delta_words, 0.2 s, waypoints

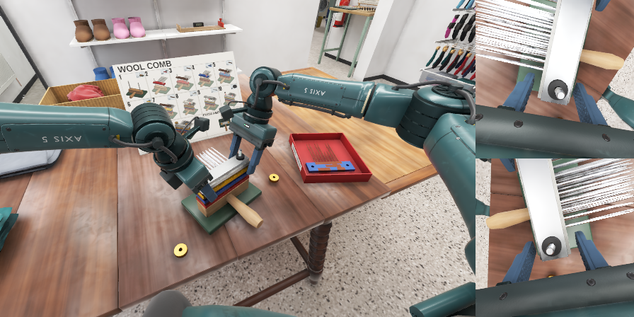R 10 377 418, -25 94 -23, -67 0 74, 60. L -82 379 333, 25 94 23, 68 0 -73, 59. Base. Camera 488, 0 65 76, 100 0 0

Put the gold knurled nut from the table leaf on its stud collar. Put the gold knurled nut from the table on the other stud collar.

R right 3 up 9 away 1 L left 3 up 10 near 3 B500500500
